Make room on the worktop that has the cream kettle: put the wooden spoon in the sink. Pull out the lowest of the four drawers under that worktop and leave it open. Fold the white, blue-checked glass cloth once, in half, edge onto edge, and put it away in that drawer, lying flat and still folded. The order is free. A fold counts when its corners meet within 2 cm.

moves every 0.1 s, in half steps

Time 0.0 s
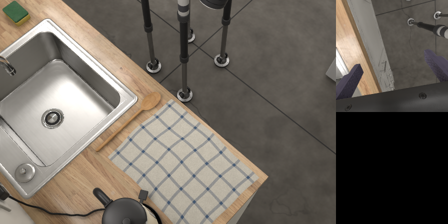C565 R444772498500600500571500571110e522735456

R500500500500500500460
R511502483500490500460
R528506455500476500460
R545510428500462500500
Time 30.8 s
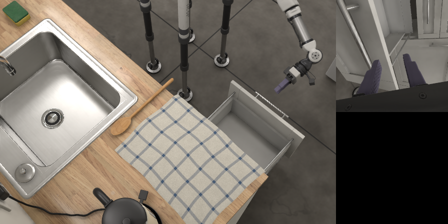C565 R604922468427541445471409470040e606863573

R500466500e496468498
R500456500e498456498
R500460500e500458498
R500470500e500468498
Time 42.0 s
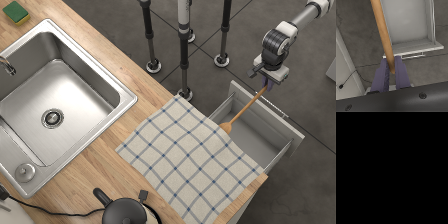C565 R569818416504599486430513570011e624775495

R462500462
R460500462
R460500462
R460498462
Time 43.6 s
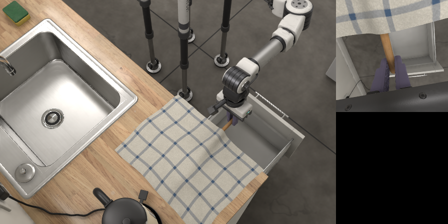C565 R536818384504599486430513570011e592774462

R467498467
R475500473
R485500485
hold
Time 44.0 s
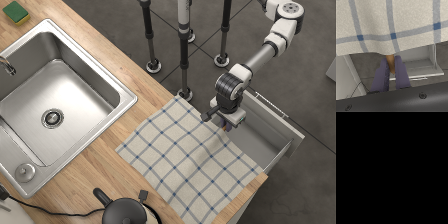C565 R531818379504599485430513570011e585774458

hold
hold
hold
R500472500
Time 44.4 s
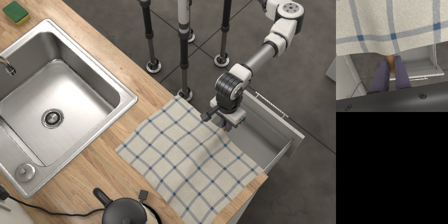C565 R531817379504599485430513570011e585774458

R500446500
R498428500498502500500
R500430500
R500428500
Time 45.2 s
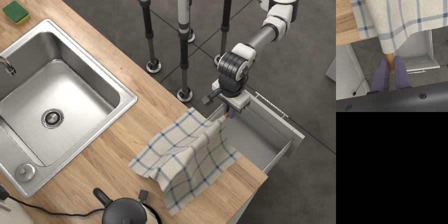C565 R531788379504599485431514571011e577761460

R502424502
R504422504498500500500
R506422506
R510422510
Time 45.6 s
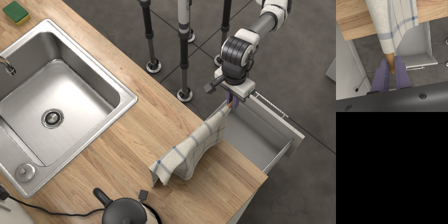C565 R533772380504599484431514571011e571754461

R517426517
R532442535498500500500
R548460550
R561480559498500500500
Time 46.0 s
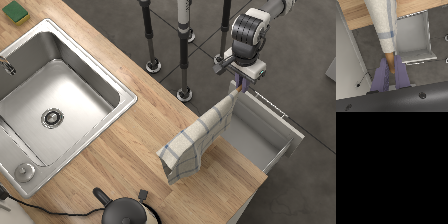C565 R540761388504598483431515571011e575747466

R565494565498500500500e592498544
R567500567498498498500e590504548
R567500567
R565500567
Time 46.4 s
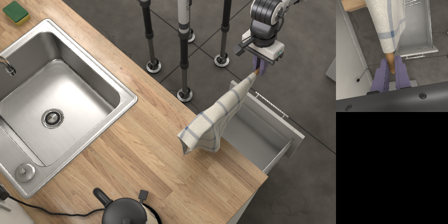C565 R554761402506598481431517570011e594747477

R565500567500500500500
R567502567498500498500
R567502569
R565502569500498498500
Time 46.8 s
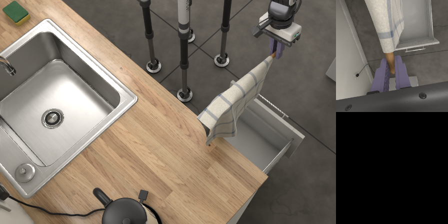C565 R568761416507598480431519570011e608748490

R565504567
R565516561
R564532555498500500500e555538560
R560558543e553546558
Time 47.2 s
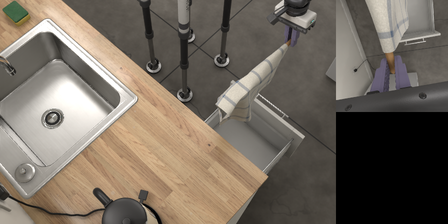C565 R581766428508597479431521569011e619753503

R549578530498500498500e543532564
R536594510e534530551
R524600497
R517606487
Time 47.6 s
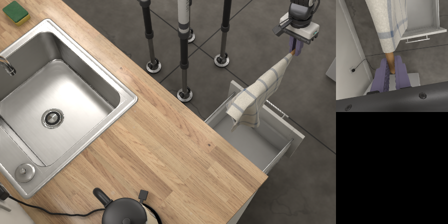C565 R588786430509597479431521569011e627761513

R515606485
R513604485498500500500
R513604487
R513604485
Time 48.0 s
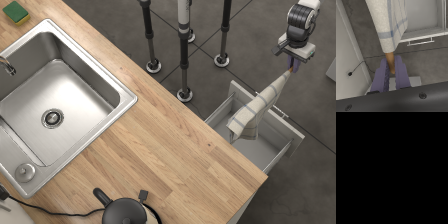C565 R591808427510597479431522569011e631772514

R513604485498500500500
R513604485e512560501
R513604487
R513606485
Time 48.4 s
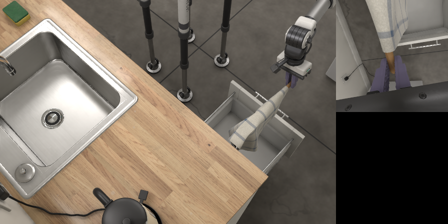C565 R594830424510597479431522569011e634784514

R513604485
R513604485498500500500
R515604485
R513604485498500498500
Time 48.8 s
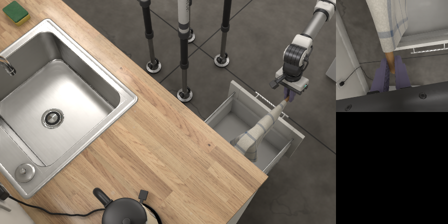C565 R597852421510597478431523568011e634794514

R513604485
R513604487e496560498
R515606487
R513606485
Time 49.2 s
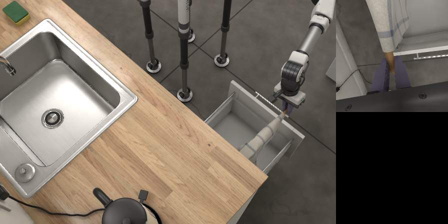C565 R600875418511597478431523568011e633806512

R513604485498500500500
R513598487
R513590487
R510568490
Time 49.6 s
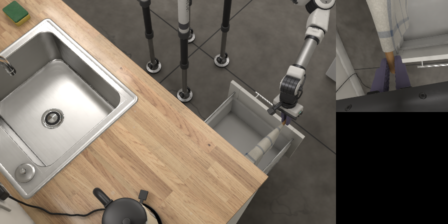C565 R603895415511597478431524568011e631816510

R506546494
R502522498498500500500
hold
hold
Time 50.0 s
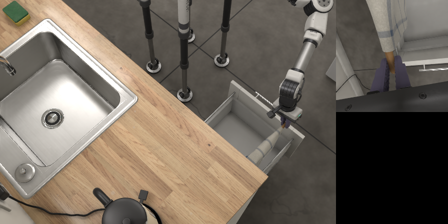C565 R603899415511597477431524568011e630819510

hold
hold
hold
hold
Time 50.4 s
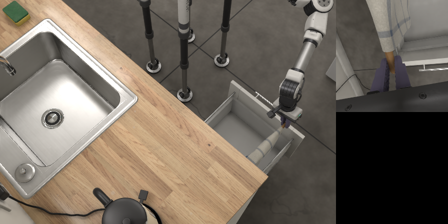C565 R603899415511597477431524568011e630819510

hold
hold
hold
hold
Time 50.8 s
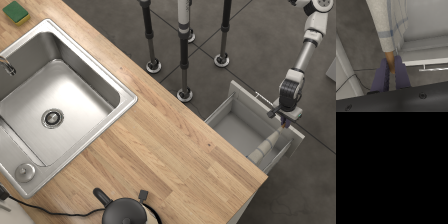C565 R603899415511597477431524568011e630819510

hold
hold
hold
hold
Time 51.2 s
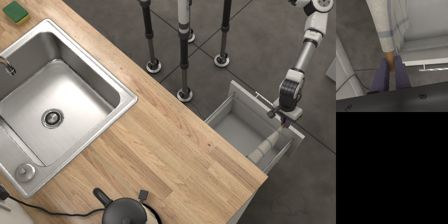C565 R603899415511597477431524568011e630819510

R500508500e500512500
R500522500e500526500
R500538500e500542500
R500550500e498550500
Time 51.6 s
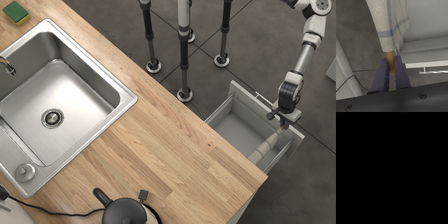C565 R603905415511597477431524568011e630824510

R500556500e498552500
R500554500e498550500
R500546500e500546500
R500542500e500544500
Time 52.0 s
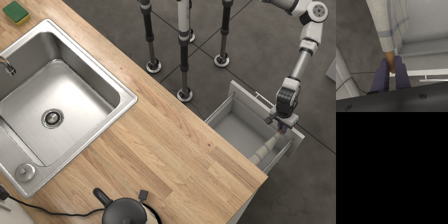C565 R603915415511597477431524568011e629834510

R500538500e500542500
R500530500e502536502
Re502522502
hold
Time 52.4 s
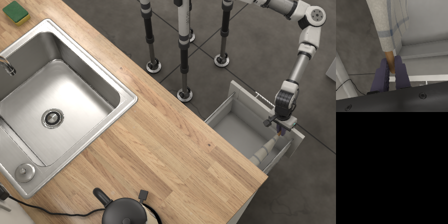C565 R603920415511597477431524568011e630841510

hold
hold
hold
hold
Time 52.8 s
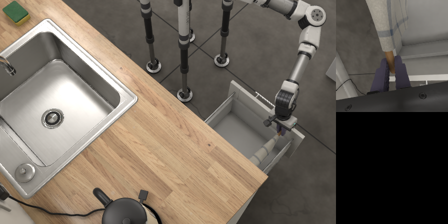C565 R603920415511597477431524568011e630841510

hold
hold
R494522492
R487544483
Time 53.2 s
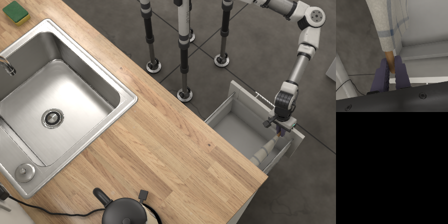C565 R602923414511597477431524568011e629842509

R481552473
R481546469
R477544467
R477542467
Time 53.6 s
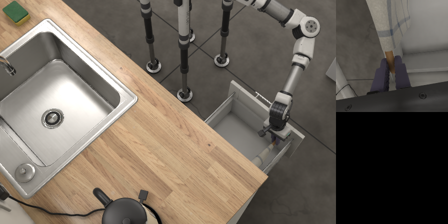C565 R598933407511597477431524568011e624847502

R475534467
R475526467
R475522467
R475520467
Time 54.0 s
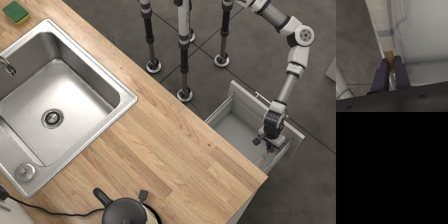C565 R593939400511597477431524568011e618851494

R477520469
R479522473
R485526485
R490528498
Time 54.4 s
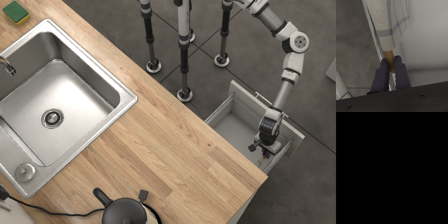C565 R589944396511597477431524568011e613854488

R488530511
R483530517
R475530523
R471528527500500502500
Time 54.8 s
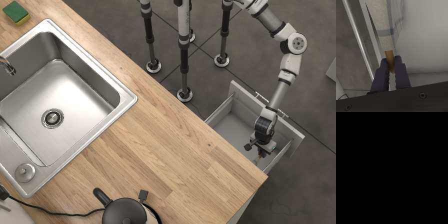C565 R585950400511597477431524568011e612857489

R469530531
R467532533502500504500
R467534531502500504500
R467538531502500504500
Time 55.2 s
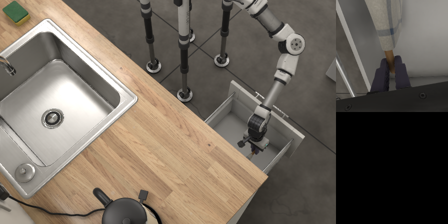C565 R578957407509597478430522569011e611861492

R469542531502500504500
R469544529504500504500
R469544529504500504500
R469542529502500504500
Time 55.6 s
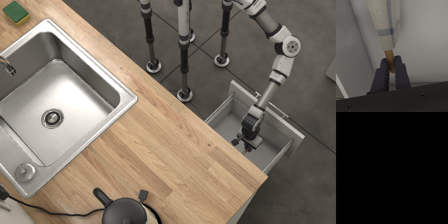C565 R572966413507598481430518569011e608866493

R469542531502500504500
R469542529504500504500
R469542529504500504500
R471540527502500504500
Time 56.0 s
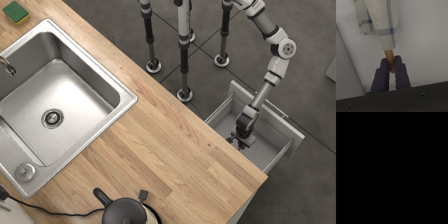C565 R566975419504599484430515569011e605871495

R473536525502500504500
R475534523502500504500e484524511
R475534523502500504500e482524511
R477534523502500502500e482522507
